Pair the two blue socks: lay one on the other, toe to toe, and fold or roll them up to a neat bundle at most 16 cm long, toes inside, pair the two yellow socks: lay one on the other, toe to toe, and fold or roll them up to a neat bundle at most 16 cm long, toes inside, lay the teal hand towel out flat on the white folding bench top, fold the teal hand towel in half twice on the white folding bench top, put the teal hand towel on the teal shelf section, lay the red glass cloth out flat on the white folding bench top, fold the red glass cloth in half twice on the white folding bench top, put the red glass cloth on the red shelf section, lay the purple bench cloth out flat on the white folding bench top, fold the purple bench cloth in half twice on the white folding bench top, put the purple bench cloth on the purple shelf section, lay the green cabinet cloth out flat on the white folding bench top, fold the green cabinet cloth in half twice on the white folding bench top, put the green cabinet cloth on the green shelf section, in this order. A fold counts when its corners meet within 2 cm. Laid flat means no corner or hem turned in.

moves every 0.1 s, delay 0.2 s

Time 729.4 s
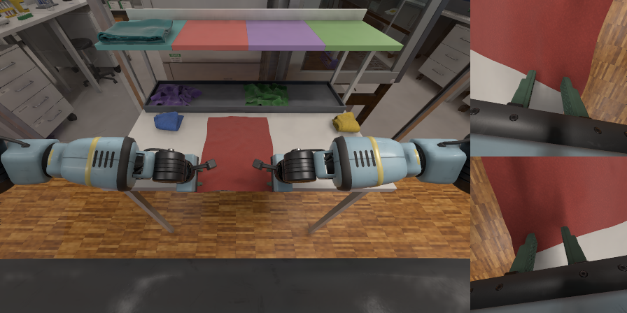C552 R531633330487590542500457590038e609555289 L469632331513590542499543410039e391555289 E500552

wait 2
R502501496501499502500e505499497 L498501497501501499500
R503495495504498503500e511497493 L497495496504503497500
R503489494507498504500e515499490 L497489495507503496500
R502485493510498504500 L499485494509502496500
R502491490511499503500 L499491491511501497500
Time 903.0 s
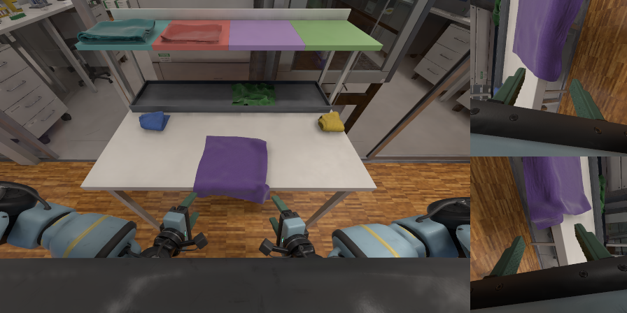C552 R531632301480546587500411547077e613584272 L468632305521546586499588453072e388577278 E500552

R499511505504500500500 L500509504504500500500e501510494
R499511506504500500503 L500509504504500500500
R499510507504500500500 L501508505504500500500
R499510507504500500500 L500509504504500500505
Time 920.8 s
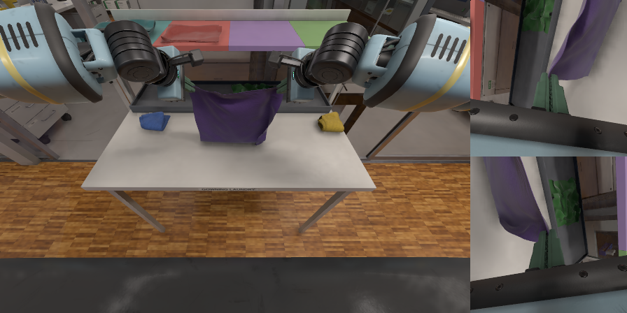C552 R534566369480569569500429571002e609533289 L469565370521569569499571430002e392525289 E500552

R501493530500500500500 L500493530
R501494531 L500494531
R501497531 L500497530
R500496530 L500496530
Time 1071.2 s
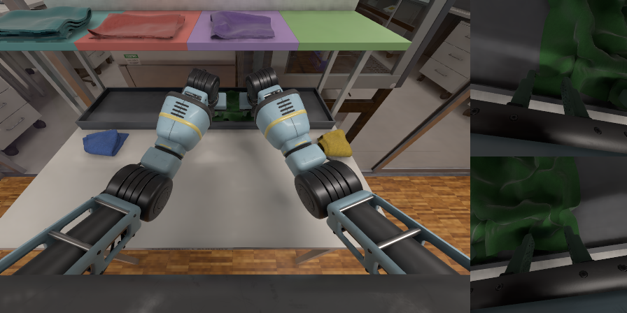C552 R518606388498585553600500503047e547578290 L479606388501585552600500499040e452579289 E500552

R500508499496500499500 L504506499496500500500
R500506499496500500503 L503506499496500500500
R500505499497500500500 L503506499497500500500
R500504499497500500496 L504505499497500500500
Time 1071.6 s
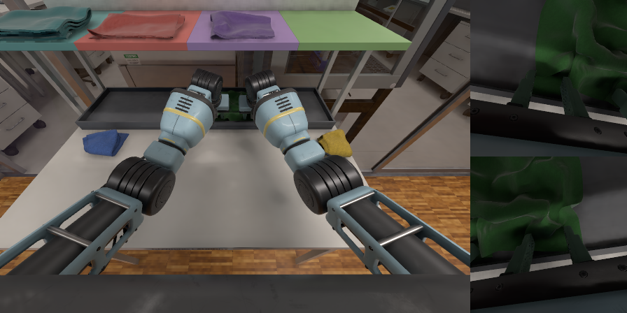C552 R518610388499588547600499503047e545574291 L481609388501588547600500499040e454575291 E500552

R500504499 L504504499
R500503500498500500500 L503502500498500500500
R500504500 L503503500
R500504500
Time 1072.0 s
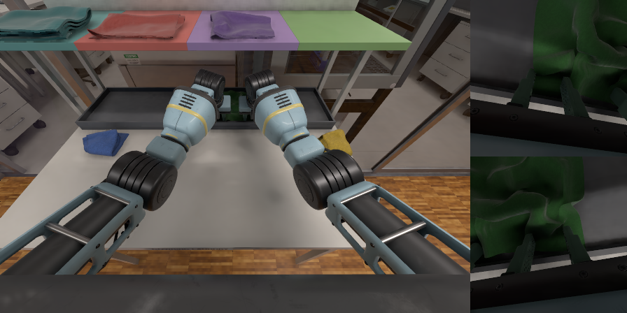C552 R518612388499590544600500504045e545572292 L483611388501590543600500499040e456572292 E500552

L502502500
hold
hold
hold
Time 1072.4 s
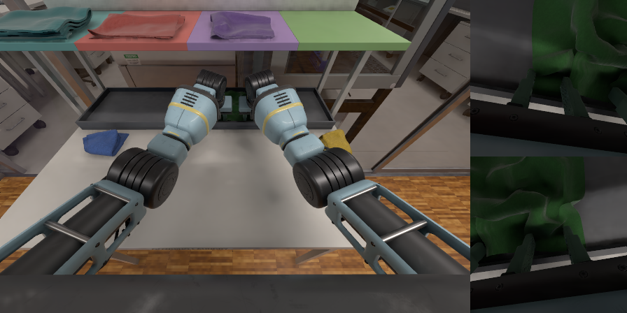C552 R518612388498590543600500504044e544571292 L484612388500591542600500499039e457570292 E500552

hold
hold
L499501501
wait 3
R500505499499500499495 L500502501500500500495
R500506499499500499490 L500503501500500500490
hold
hold
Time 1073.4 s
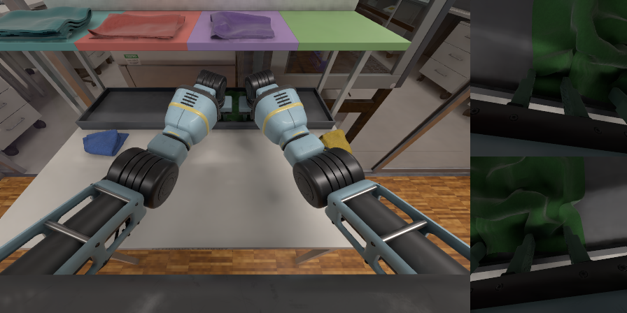C552 R518612388498590543600500504042e544571292 L484612388501591542600500499035e457570293 E500552

hold
R502506500499500499495 L500503500499500500496
hold
hold
hold
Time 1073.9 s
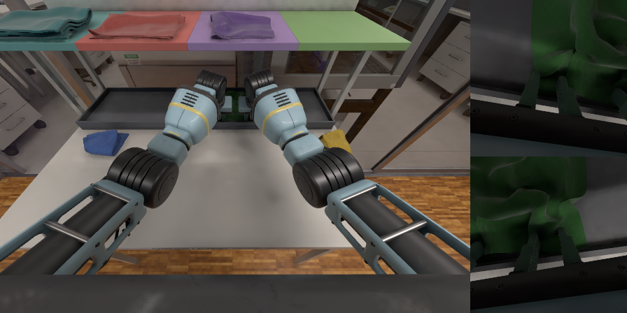C552 R517612388498590543600500504030e544570292 L484612388501591542600499499026e457570293 E500552

R502506500499501499494 L500503500500500501495
hold
hold
R503506500 L500503500499500500500
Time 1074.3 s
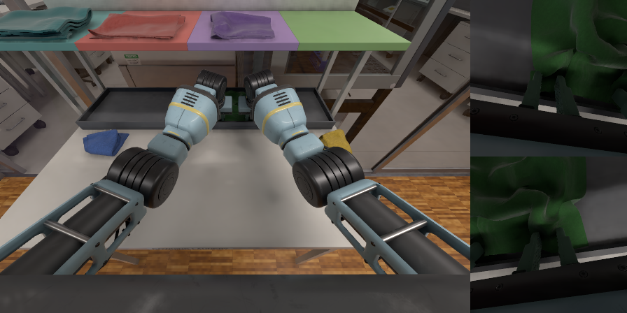C552 R517612388498590543600500503024e544570293 L484612388501590543600500499021e457570293 E500552

R503506500499500499495 L500503500499500500496
hold
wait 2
R503506500500500499494 L499503500500500500495
hold
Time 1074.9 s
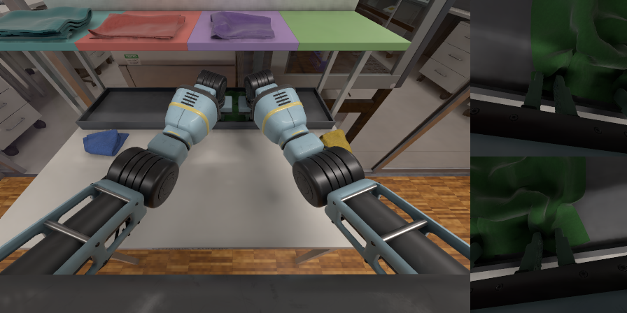C552 R517612388498591542600500504020e544570293 L484612388501591542600499499018e457570293 E500552

hold
hold
R502506500499501499495 L500503501499500500496
hold
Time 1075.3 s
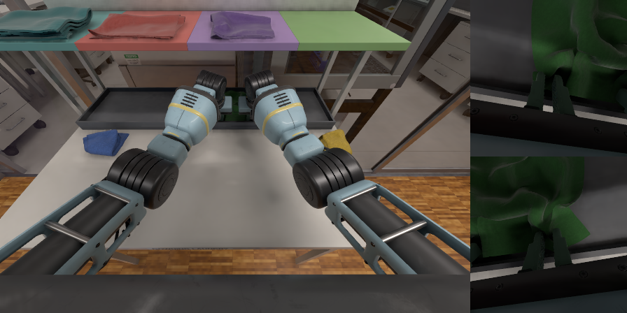C552 R517612388498590543600500504014e544571292 L484612388501590543600499499013e457571292 E500552

hold
hold
R502506500499500500497 L500503500500500500497
hold
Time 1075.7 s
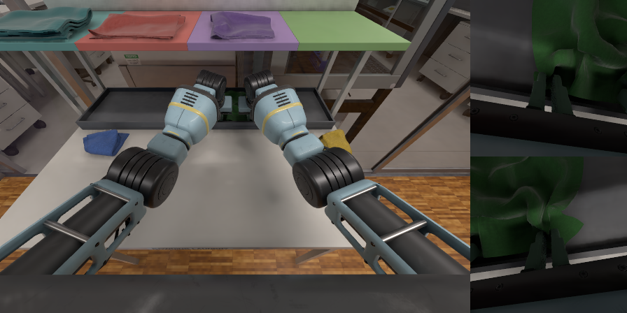C552 R517612388499590543600500503010e544570293 L484612388501591542600499499010e457570293 E500552

R502506499499500499500
hold
R502506500499500499495
hold
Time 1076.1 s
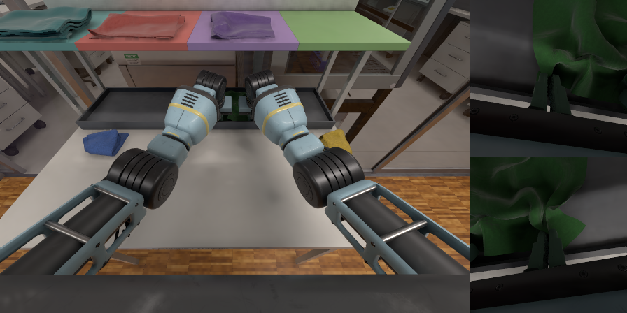C552 R517612388498590543600500504004e544571292 L484612388501590543600499499006e457571292 E500552

hold
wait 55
R502504500500501500500 L501501501500500500500
R503502501502501500500 L501499501502500501500
R503499502504501499500 L501496502503500501500
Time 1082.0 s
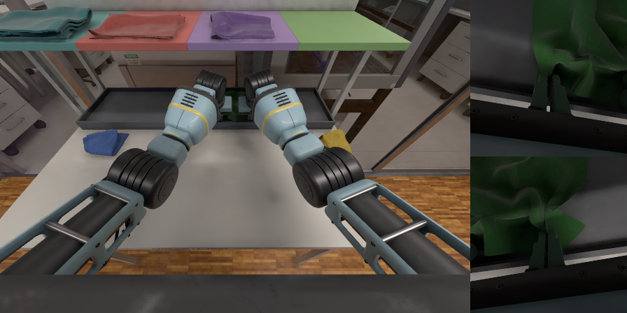C552 R517612388498590543600500504002e544570293 L484612388501590543600499499006e457571292 E500552

R502496502505500499500 L500494501504500500500
R502492501505500500500 L499491501505500500500
R502490500505501500500 L498491500505500500495
R502490499505501500500 L498490500505500500500
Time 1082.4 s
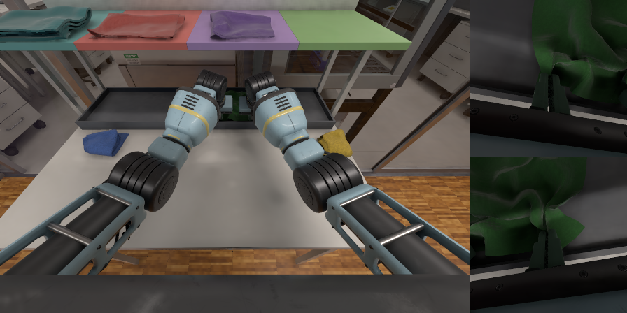C552 R518611388499588547600499503002e545574291 L484610388500589546600500499004e456573291 E500552

R502491499504501500500 L498491499504500500500
R503493499503501500500 L498493499503500500500
R502495499503501500500 L499494499503500500500
R501498499
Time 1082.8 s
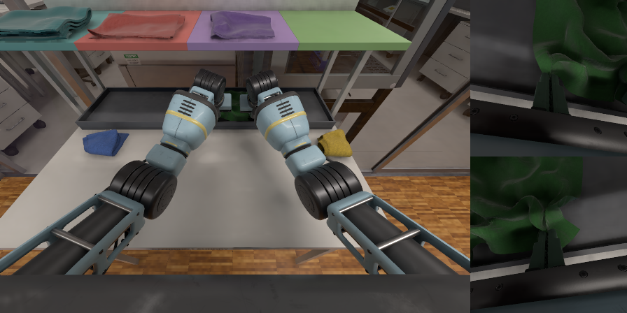C552 R519607388500585553600499502002e547579289 L483606388500585552600500499002e455578290 E500552

hold
hold
hold
hold
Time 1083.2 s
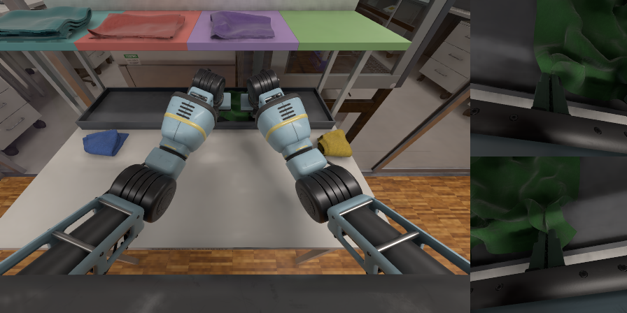C552 R519605388500583555600499501002e548580288 L483604388500584555600500499002e454580289 E500552

hold
Le495498502
Le488496504
Le483494506
Le482493507
Le483492507
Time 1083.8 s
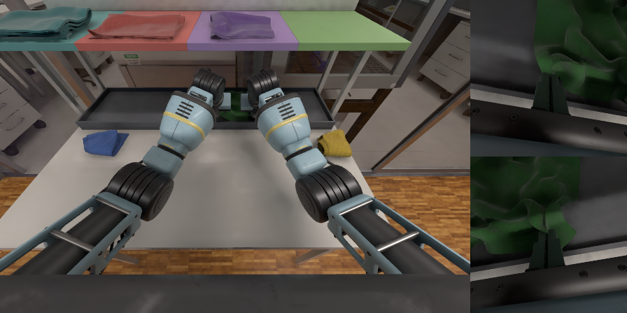C552 R519605388500583555600499501002e547580288 L483604388500584555600501500002e452579290 E500552

Le485491506
Le485489506
Le486488506
Le487487506
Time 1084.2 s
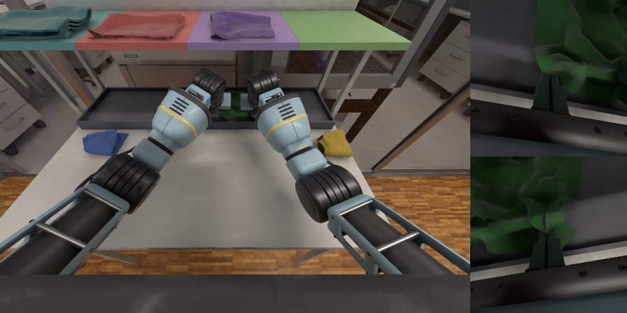C552 R519605388500583555600499501002e547580288 L483604388500584555600500500002e445575292 E500552

Le488486506
Le488485506
Le489484505
Le491484505
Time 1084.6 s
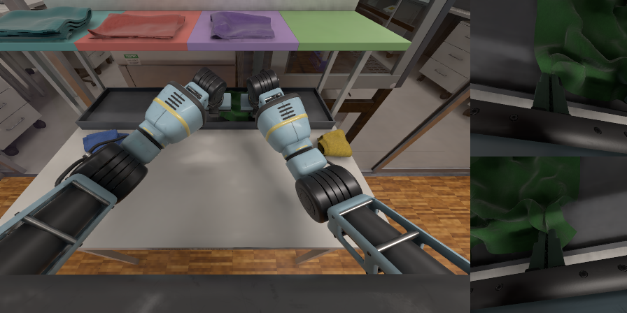C552 R519605388500583555600499501002e547580288 L483605388500584555600500500002e439570295 E500552

Le492483505
Le493483504
Le494482504
Le496482504
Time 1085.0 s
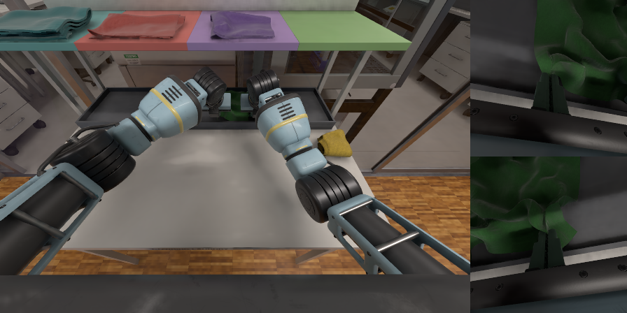C552 R519605388500583555600499501002e547580288 L483605388500584555600500500002e435563297 E500552

Re505498502 Le497486503
Re512495504
Re517494506
Re518493507
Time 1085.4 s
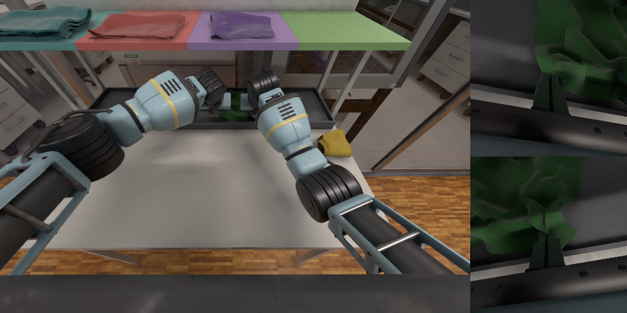C552 R519605388500583555600499501002e548580289 L483604388500584555600500499002e433556299 E500552

Re517492507
Re516490506
R500500500e515489506
Re514488506
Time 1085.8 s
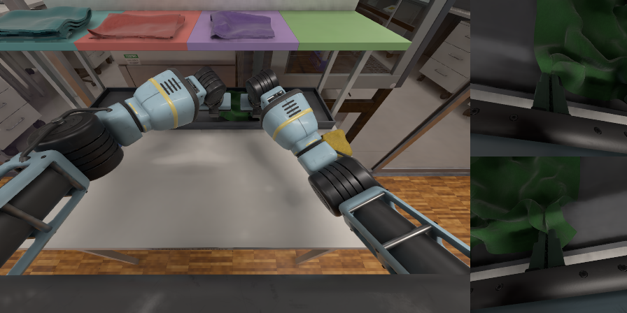C552 R519605388501583556600499501002e555577291 L483604388500584555600500499002e433555299 E500552

Re513487506
Re513485506
Re512485505
Re510484505
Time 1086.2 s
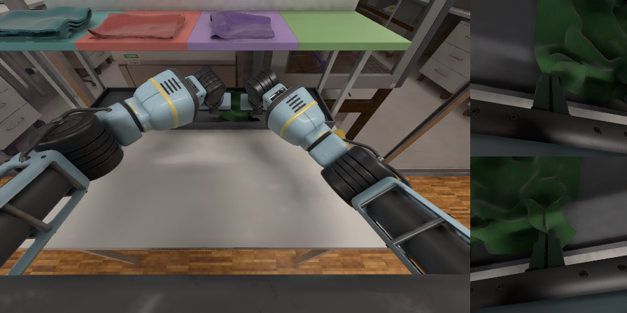C552 R519605388500583556600499501002e561572294 L483604388500584555600500499002e433556299 E500552

Re509484505
Re508483505
Re507483504
Re506481504
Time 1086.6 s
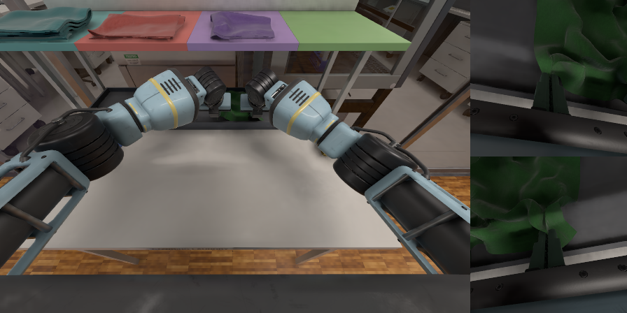C552 R519605388500583556600499501002e566565296 L483605388500584555600500499002e433556299 E500552

Re505481504
R501498498 L499499498
R500494495500500501500e508492501 L499494495501500500500
R500489492501501501500e512493500 L498490492502499499500
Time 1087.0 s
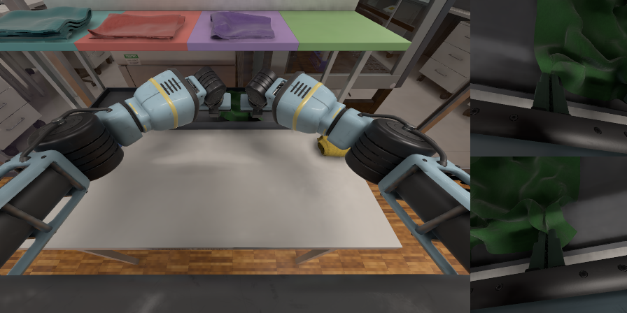C552 R519605388500583556600499501002e568557298 L483605388500584555600500499002e433556299 E500552

R501483489502502501500e517493499 L498486488502499499500
R502480486502502501500e518493498 L498483485502499499500
R502479485502502502500 L499481484502499499500
R501481485501502502500 L499482486501498499500
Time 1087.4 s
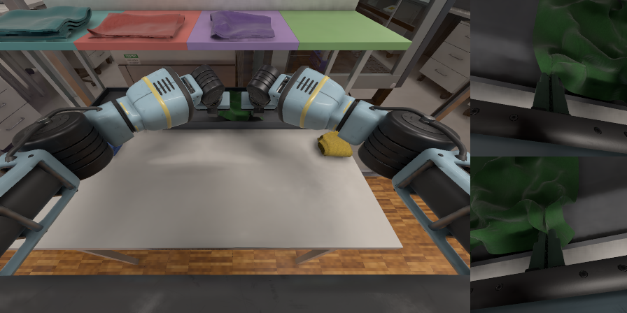C552 R520601385500582557600501499002e574554298 L482600384500582557600499500002e427554298 E500552

R501484486500502501500 L498485488500498499500
R501483488500502501500 L498484489500498499500
R500484489499502502500 L498484488499498498500
R500484489499502502500 L499483488499498498500
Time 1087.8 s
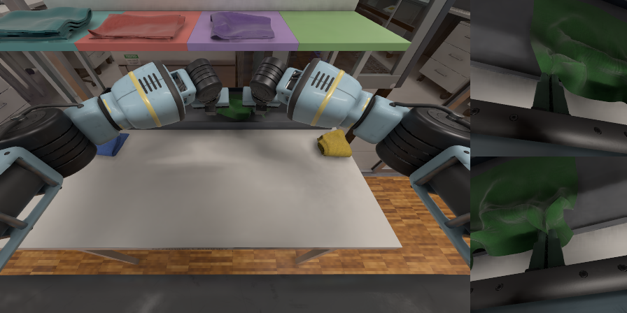C552 R520593378500581559600503496002e580552297 L482593378500581558600498503002e421552298 E500552

R501485489499502501500 L499484489499498499500e493490499
R501484489499503501500 L499484488499498499500
R502484489499503502500 L499484488499497498500
R501484488499502502500 L499484489499497498500
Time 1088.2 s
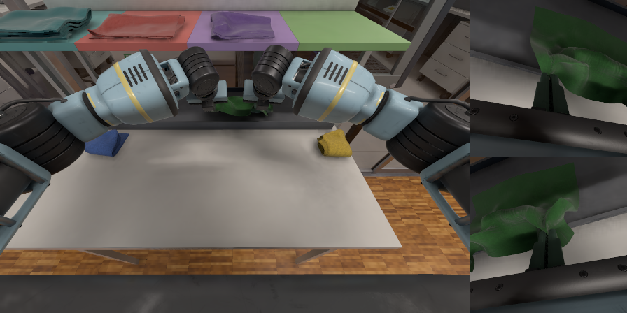C552 R521586373500582558600505493002e583549297 L481586373501582558600495506002e418549298 E500552

R501484489500502502500e506490499 L499484489499497498500
R501482489500503501500 L499483488500497498500
R501481488499503502500 L499481488500498498500
R501480486499503502500 L499480487499497498500
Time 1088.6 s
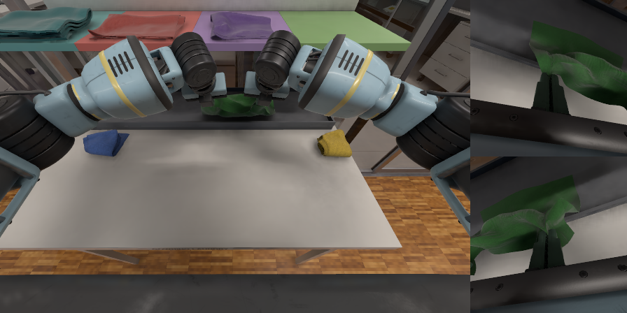C552 R521579369500582557599508490002e586546296 L480579368501582557599492510002e415546297 E500552

R501480486499503502500 L499478486499496498500
R501479486499504502500 L499478485499496498500
R501478486499504502500 L499478486499497498500
R500479487499503502500 L499479487499497498500e496487499
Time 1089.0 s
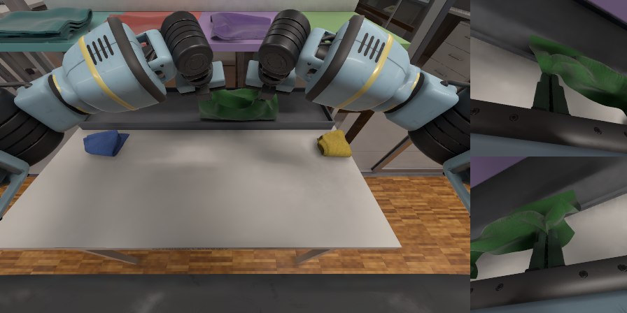C552 R521571363500583556598511485002e588543296 L480571363501583556598489514002e413543297 E500552

R500482488499503502500e503490499 L499482488499497498500
R501486491500503502500 L499486491
R500489494 L500490494500499499500
R500494497 L500495496
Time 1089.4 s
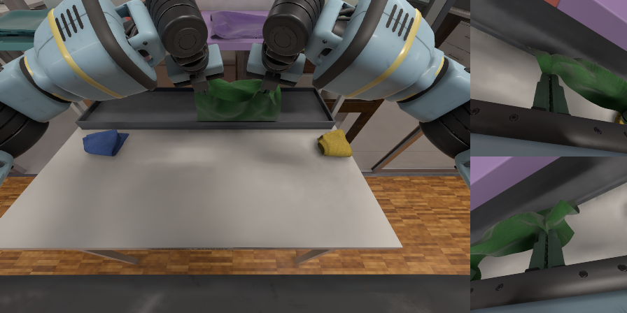C552 R522561357500583555597513480002e589538296 L479561357501583555597487519002e412538296 E500552

L500498499500499500500
hold
hold
hold
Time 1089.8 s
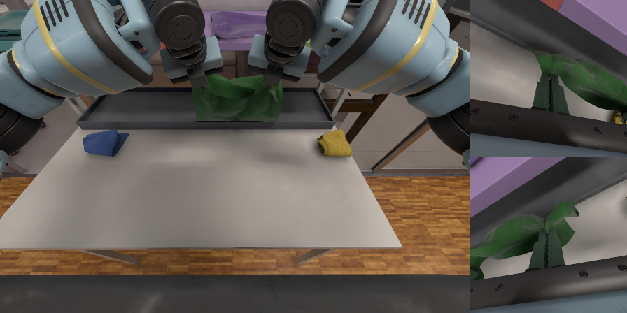C552 R522558355500583556597514479002e589536295 L479558355501583555597486520002e411537296 E500552

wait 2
B496500500
B484500500
L500499498 B469500500
R500497495 B461499500
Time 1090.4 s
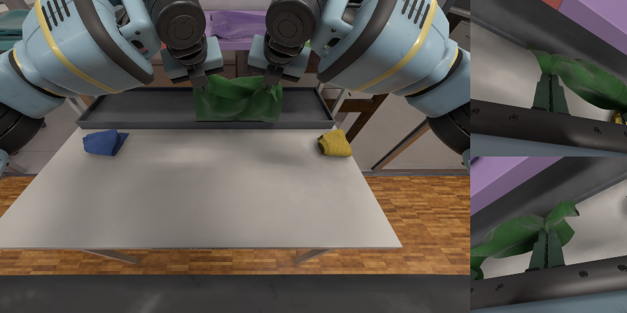C552 R522559355500583555597514479002e589536295 L479559355500584555597486521002e412536296 E500552

B465499501
B479500501
hold
hold
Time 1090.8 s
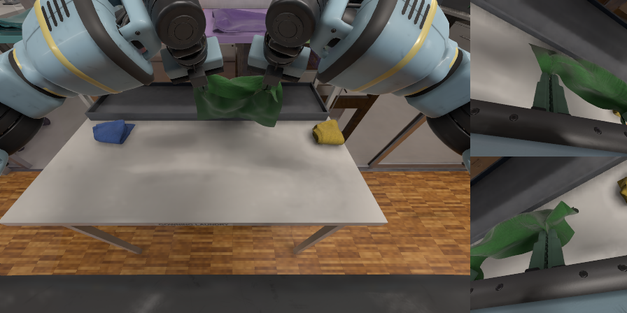C552 R522558356500583556597515479002e589537298 L479558355500583556597486520002e411537299 E500551

hold
hold
hold
hold
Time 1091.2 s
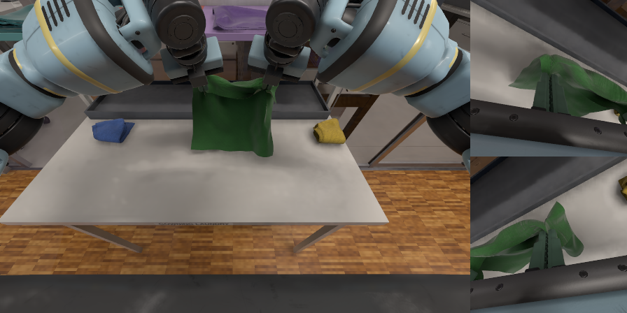C552 R522559355500583556597514479002e589536295 L479559355500583555597486521002e412537296 E500552

hold
hold
hold
hold
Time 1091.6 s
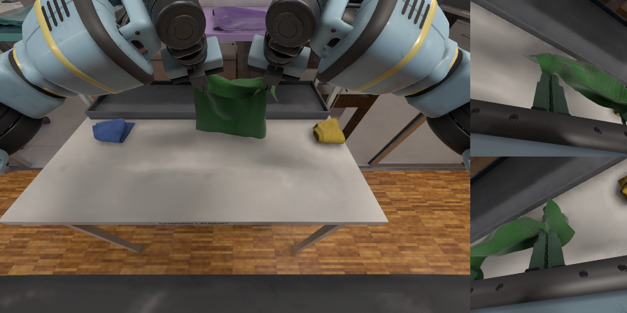C552 R522558355500583556597514479002e589536295 L479559355500583555597486521002e412537296 E500552

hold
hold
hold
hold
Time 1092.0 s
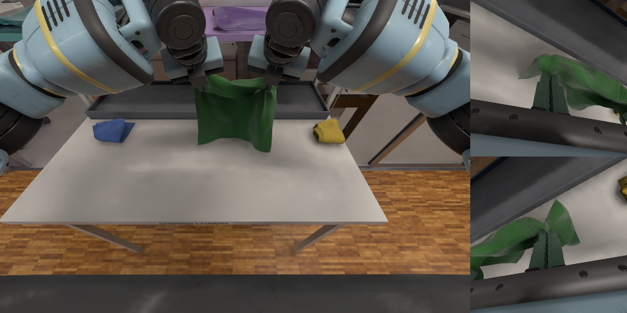C552 R522558355500583556597514479002e589536295 L479559355500583555597486521002e412537296 E500552

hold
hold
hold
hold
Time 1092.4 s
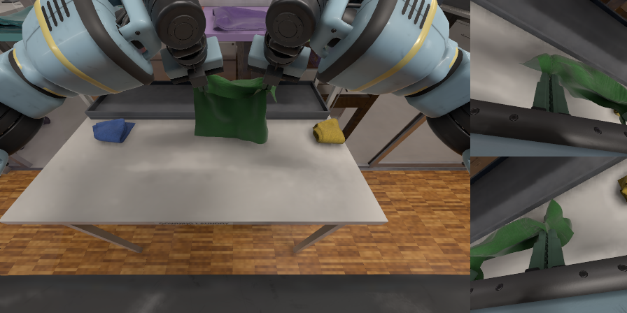C552 R522558355500583556597514479002e589536295 L479559355500583555597486521002e412537296 E500552

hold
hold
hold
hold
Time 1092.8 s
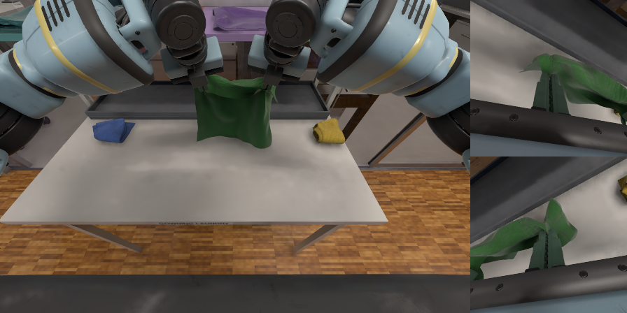C552 R522558355500583556597514479002e589537295 L479559355500583555597486521002e412537296 E500552

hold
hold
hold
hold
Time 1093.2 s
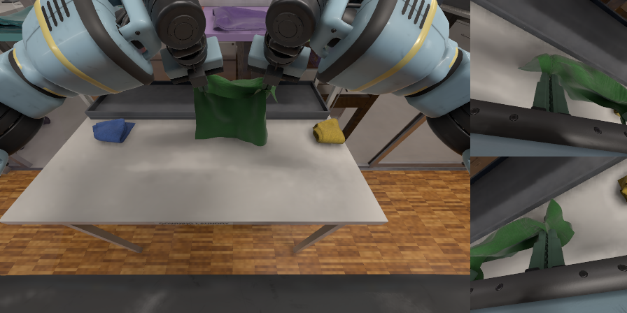C552 R522558355500583556597514479002e589537295 L479559355500583555597486521002e412537296 E500552

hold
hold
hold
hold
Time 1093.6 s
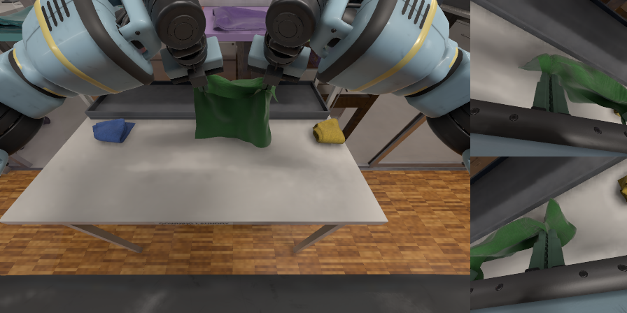C552 R522558355500583556597514479002e589537295 L479559355500583555597486521002e412537296 E500552

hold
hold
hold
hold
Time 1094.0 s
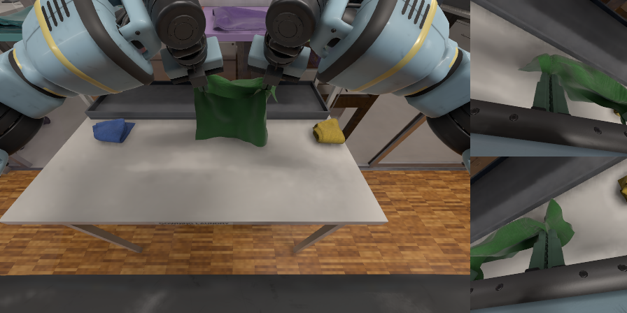C552 R522558355500583556597514479002e589537295 L479559355500583555597486521002e412537296 E500552

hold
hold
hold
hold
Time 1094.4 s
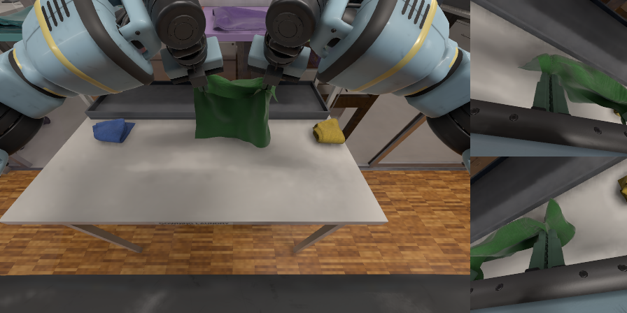C552 R522558355500583556597514479002e589537295 L479559355500583555597486521002e412537296 E500552

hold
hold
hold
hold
